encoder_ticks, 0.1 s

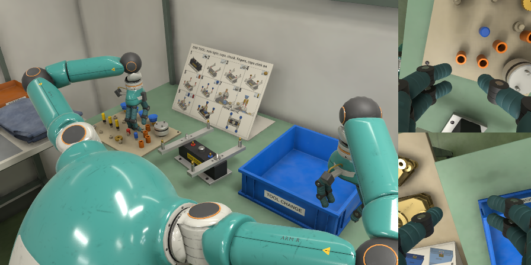R joints 109 111 -54 118 118 -106 -42, 368 -380 183, 0 0 -100, 15 99 0, 51, tips 0 -34 145, 12 34 147, -12 34 147. L joints 134 111 -97 119 -72 92 52, 399 395 97, 0 -1 -100, 95 30 0, 29, tips 0 24 145, 12 -23 147, -12 -22 147. Torso joints 379. Camera -286 -602 774, 60 61 -52, 69 -72 -4
3287,3315,1433,3389,3391,844,1570,51,0,-34,145,12,34,147,-12,34,147,3570,3312,947,3400,1225,3090,2637,29,0,24,145,12,-23,147,-12,-22,147,379

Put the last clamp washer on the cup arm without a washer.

3287,3314,1434,3389,3390,843,1570,51,0,-34,145,12,34,147,-12,34,146,3531,3378,947,3353,1198,3094,2645,29,0,23,145,12,-22,147,-12,-22,147,379
